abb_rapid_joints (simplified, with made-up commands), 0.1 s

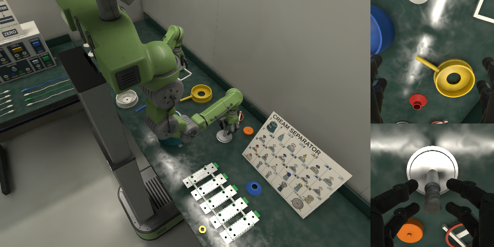R joints -5 -7 36 69 139 121 53, 480 -165 844, 0 0 -100, -1 100 0, 36, tips 18 -26 147, 18 27 147, -18 27 147, -18 -27 147. L joints 15 -18 58 79 105 165 -70, 438 291 984, 0 0 -100, 94 34 0, 126, tips 18 74 147, 18 -74 147, -18 -74 147, -18 74 147. Torso joints 802. Base. Camera -177 -747 1919, 34 54 -77, 83 -56 -2
T_ROB_R: MoveAbsJ [-4.7,-6.8,35.6,68.7,138.7,120.6,52.9], v10, fine, tool0;
T_ROB_R: g_MoveTo 36.4;
T_ROB_R: Set_thumb [18.4,-25.7,146.9];
T_ROB_R: Set_index [18.4,26.7,146.8];
T_ROB_R: Set_middle [-18.4,26.7,146.8];
T_ROB_R: Set_ring [-18.4,-26.7,146.8];
T_ROB_L: MoveAbsJ [14.8,-18.3,57.9,78.9,105.0,165.1,-69.9], v10, fine, tool0;
T_ROB_L: g_MoveTo 126.1;
T_ROB_L: Set_thumb [18.4,74.0,146.6];
T_ROB_L: Set_index [18.4,-74.1,146.5];
T_ROB_L: Set_middle [-18.4,-74.1,146.5];
T_ROB_L: Set_ring [-18.4,74.1,146.5];
Set_torso [802.3];
Set_base [0.0,0.0,0.0];

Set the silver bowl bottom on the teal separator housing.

T_ROB_R: g_MoveTo 26.8;
T_ROB_R: Set_thumb [18.4,-19.8,146.9];
T_ROB_R: Set_index [18.4,21.8,146.8];
T_ROB_R: Set_middle [-18.4,21.8,146.8];
T_ROB_R: Set_ring [-18.4,-21.8,146.8];
Set_base [-0.1,0.1,0.0];
